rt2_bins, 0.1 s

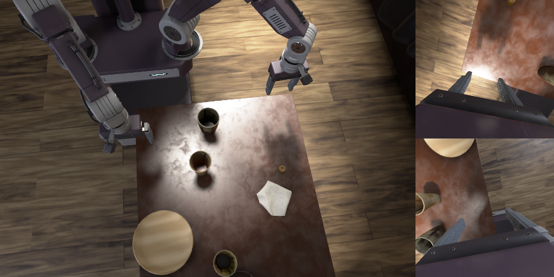R 406 -3 165, 0 0 -100, 0 -100 0, 110. L 260 513 144, 1 0 -100, 9 -100 0, 70. Camera 734 205 1038, -33 4 -94, 11 99 0

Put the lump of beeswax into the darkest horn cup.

0 128 128 128 128 128 128 0 146 127 124 128 127 137 130
